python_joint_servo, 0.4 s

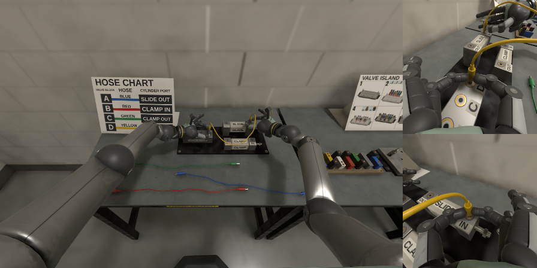R joints 27 16 11 60 -50 -17 94, 772 -277 99, 79 46 -40, 51 -86 2, 6, tips 0 -15 129, 23 77 145, 0 9 131, -23 77 145. L joints 56 1 -39 13 -51 23 92, 731 -57 75, 37 -87 -32, -92 -39 1, 7, tips 0 15 129, 23 -90 138, 0 -9 131, -23 -90 138. Torso joints 849. Base. Camera 134 -3 723, 66 -2 -75, -3 -100 0
right.servo_j([0.480, 0.274, 0.199, 1.039, -0.866, -0.294, 1.642])
right.gripper.move(0.006)
right.move_thumb(0.000, -0.015, 0.129)
right.move_index(0.023, 0.077, 0.145)
right.move_middle(0.000, 0.009, 0.131)
right.move_ring(-0.023, 0.077, 0.145)
left.servo_j([0.974, 0.012, -0.683, 0.234, -0.890, 0.400, 1.602])
left.gripper.move(0.007)
left.move_thumb(0.000, 0.015, 0.129)
left.move_index(0.023, -0.090, 0.138)
left.move_middle(0.000, -0.009, 0.131)
left.move_ring(-0.023, -0.090, 0.138)
torso.move(0.849)
base.move(0.000, 0.000, 0.000)

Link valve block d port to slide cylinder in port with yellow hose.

right.servo_j([0.483, 0.274, 0.196, 1.021, -0.860, -0.284, 1.629])
right.gripper.move(0.000)
right.move_thumb(0.000, 0.001, 0.119)
right.move_index(0.023, 0.078, 0.145)
right.move_middle(0.000, -0.015, 0.113)
right.move_ring(-0.023, 0.077, 0.146)
left.servo_j([0.975, 0.012, -0.694, 0.234, -0.885, 0.407, 1.611])
left.gripper.move(0.000)
left.move_thumb(0.000, 0.013, 0.128)
left.move_index(0.023, -0.091, 0.138)
left.move_middle(0.000, -0.006, 0.129)
left.move_ring(-0.023, -0.091, 0.138)
